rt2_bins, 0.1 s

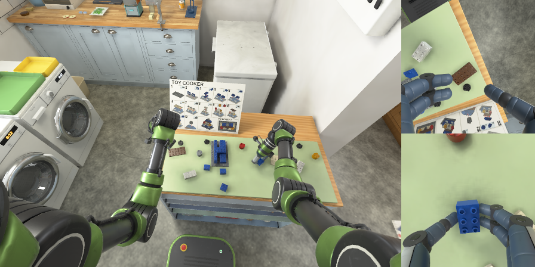R 565 -266 45, 0 0 -100, 65 -76 0, 28, tips 0 -22 145, 12 23 146, -12 23 147. L 543 226 185, 0 0 -100, 49 87 0, 44, tips 0 31 129, 12 -30 130, -12 -30 131. Base. Camera 107 6 932, 56 5 -83, 9 -100 0

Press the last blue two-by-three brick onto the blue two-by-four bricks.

0 127 140 134 131 128 118 229 128 128 128 128 128 128 128 128 128 128 128 128 128 128 128 166 128 128 128 128 128 128 128 128 128 128 128 128
